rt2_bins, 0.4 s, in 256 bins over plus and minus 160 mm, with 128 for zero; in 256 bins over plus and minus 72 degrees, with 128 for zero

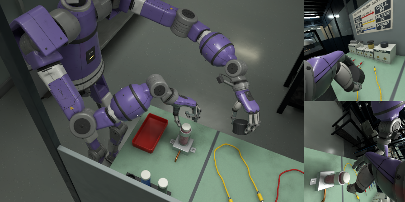R 502 31 188, 37 -21 -91, 51 86 0, 53, tips 15 13 124, 24 81 125, 6 81 125, -10 40 66. L 685 119 206, 11 -41 -91, -92 30 -25, 52, tips 15 -15 124, 21 -81 126, 4 -82 126, -12 -76 122. Base. Camera 771 -612 1137, -36 53 -77, 82 58 1

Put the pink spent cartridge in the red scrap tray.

0 129 128 122 128 128 128 120 128 129 128 128 127 128 127 127 128 128 128 128 128 128 128 128 128 127 157 128 128 128 128 128 128 128 128 128 128 128 128 128 128 128
